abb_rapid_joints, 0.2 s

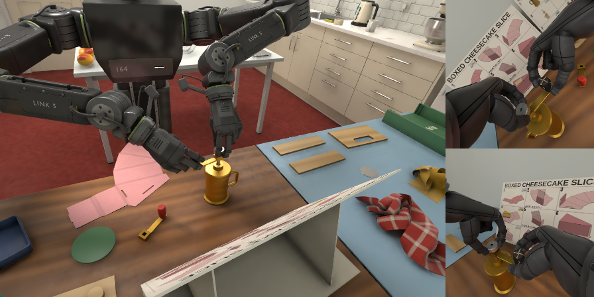R joints 84 32 -94 101 71 -29 74, 523 71 957, -23 67 -71, 94 33 0, 23, tips 13 22 105, 20 57 105, 5 57 105, -8 34 56, -18 33 51. L joints 115 42 -119 119 62 -63 86, 513 133 961, -2 0 -100, -100 0 2, 18, tips 12 -23 104, 21 -52 105, 5 -55 105, -8 -34 49, -18 -34 44. Torso joints 680. Base. Camera 957 -39 1316, -74 30 -59, 33 94 7
T_ROB_R: MoveAbsJ [83.9,32.0,-94.0,101.0,71.3,-29.1,73.5], vmax, fine, tool0;
T_ROB_R: g_MoveTo 22.8;
T_ROB_R: Set_thumb [12.6,21.7,104.6];
T_ROB_R: Set_index [20.0,56.8,105.0];
T_ROB_R: Set_middle [5.5,57.4,105.5];
T_ROB_R: Set_ring [-8.5,33.7,56.0];
T_ROB_R: Set_little [-18.1,32.8,50.5];
T_ROB_L: MoveAbsJ [114.9,42.2,-119.2,119.4,62.4,-63.4,85.9], vmax, fine, tool0;
T_ROB_L: g_MoveTo 17.6;
T_ROB_L: Set_thumb [11.8,-23.4,104.2];
T_ROB_L: Set_index [20.7,-52.4,105.1];
T_ROB_L: Set_middle [5.3,-54.7,104.8];
T_ROB_L: Set_ring [-8.0,-33.5,49.0];
T_ROB_L: Set_little [-17.9,-34.0,43.9];
Set_torso [680.3];
Set_base [0.0,0.0,0.0];

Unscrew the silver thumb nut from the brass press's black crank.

T_ROB_R: MoveAbsJ [83.9,32.1,-94.0,101.0,71.3,-29.0,73.5], vmax, fine, tool0;
T_ROB_R: g_MoveTo 22.5;
T_ROB_R: Set_thumb [12.0,21.3,104.6];
T_ROB_R: Set_index [19.9,56.8,105.8];
T_ROB_R: Set_middle [5.4,57.7,105.3];
T_ROB_R: Set_ring [-8.6,34.2,55.6];
T_ROB_R: Set_little [-17.7,33.6,50.1];
T_ROB_L: MoveAbsJ [119.4,26.7,-124.7,112.8,73.5,-80.0,122.7], vmax, fine, tool0;
T_ROB_L: g_MoveTo 2.9;
T_ROB_L: Set_thumb [14.6,-38.2,99.8];
T_ROB_L: Set_index [19.2,-45.0,102.8];
T_ROB_L: Set_middle [4.5,-47.9,102.8];
T_ROB_L: Set_ring [-8.1,-33.5,48.5];
T_ROB_L: Set_little [-17.6,-34.0,43.8];
Set_base [-0.1,-0.1,0.0];
